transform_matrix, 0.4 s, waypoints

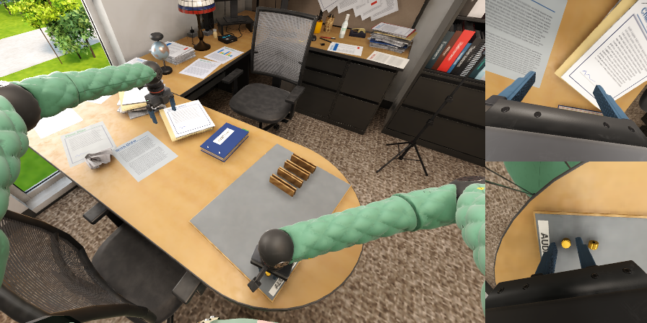R 342 -72 33, 0 0 -100, 41 91 0, 36. L 992 404 151, 0 0 -100, 85 -52 0, 110. Base. Head 2 48. Camera 144 4 782, 66 2 -75, 3 -100 0
right matrix: -0.911 0.412 -0.001 0.342 0.412 0.911 -0.001 -0.072 0.001 -0.001 -1.000 0.033; gripper: 0.036
left matrix: 0.521 0.853 0.002 0.992 0.853 -0.521 0.000 0.404 0.001 0.001 -1.000 0.151; gripper: 0.110
base: 0.000 0.000 0.000
head: 0.032 0.836

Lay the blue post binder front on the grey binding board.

right matrix: -0.848 0.530 0.002 0.399 0.530 0.848 -0.002 -0.066 -0.003 0.000 -1.000 0.081; gripper: 0.076
left matrix: 0.521 0.853 0.002 0.995 0.853 -0.521 -0.001 0.383 0.000 0.002 -1.000 0.143
head: 0.032 0.834
